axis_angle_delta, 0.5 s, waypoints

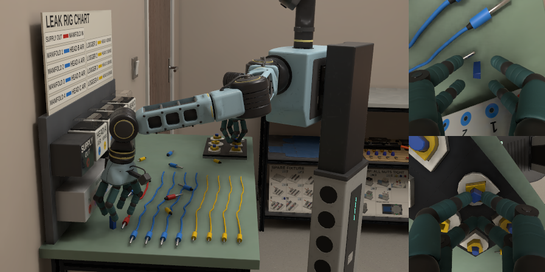R 335 -55 49, -1 1 -100, -97 23 2, 9, tips 19 -13 131, 19 12 131, -19 5 130, -19 -5 130. L 199 709 55, 14 -1 -99, 6 100 0, 32, tips 19 25 131, 19 -24 132, -19 -24 131, -19 24 131. Base. Camera -611 1530 542, 54 -80 -25, -82 -57 2

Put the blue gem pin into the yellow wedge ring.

right position: 0.0 -0.1 -0.2; rotation: 0.72 -0.68 0.15 0.1; gripper: 0.7; thumb: 0.0 -0.1 0.0; index: 0.0 0.1 0.0; middle: 0.0 0.1 0.0; ring: 0.0 -0.1 0.0
left position: -0.1 0.0 -1.5; gripper: 2.0; thumb: 0.0 -0.6 0.0; index: 0.0 0.7 0.0; middle: 0.0 0.5 0.0; ring: 0.0 -0.5 0.0
base: 0.0 0.0 0.0
